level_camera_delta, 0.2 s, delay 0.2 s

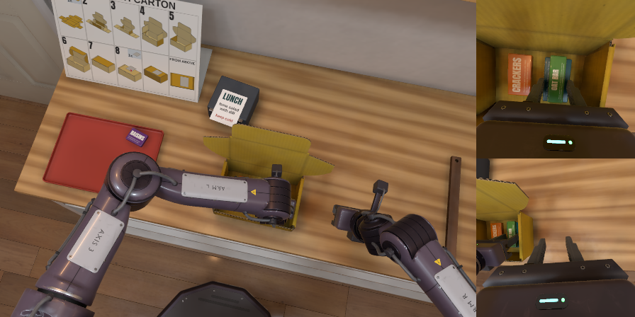R 263 1003 198, -6 92 40, 98 13 -16, 40. L 89 1105 249, 7 95 31, 97 0 -23, 45. Base. Camera 2023, 0 95 32, 100 0 0

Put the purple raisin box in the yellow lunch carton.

R500500500 L492451502500500500506 B500500500
